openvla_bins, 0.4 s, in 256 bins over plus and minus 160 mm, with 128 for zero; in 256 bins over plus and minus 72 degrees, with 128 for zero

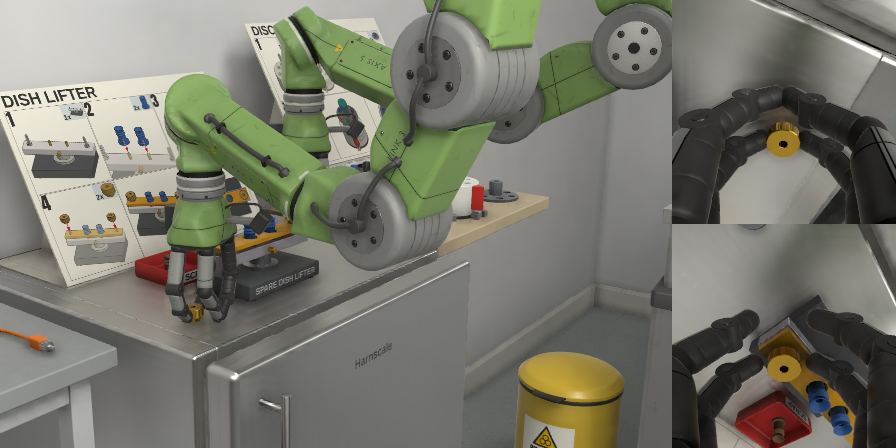R -48 -19 1313, -1 96 26, 29 25 -92, 32, tips 18 -24 147, 18 24 147, -18 24 147, -18 -24 146. L -166 109 1121, 0 96 27, -30 26 -92, 0, tips 18 4 145, 18 -6 146, -18 -17 146, -18 17 146. Base. Camera 422, 1 -96 -27

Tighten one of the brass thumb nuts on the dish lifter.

120 126 135 129 46 105 66 128 128 128 128 128 128 128 128 128 128 128 128 128 128 128 128 128 128 0 128 128 128 128 128 128 128 128 128 128 128 128 128 128 128
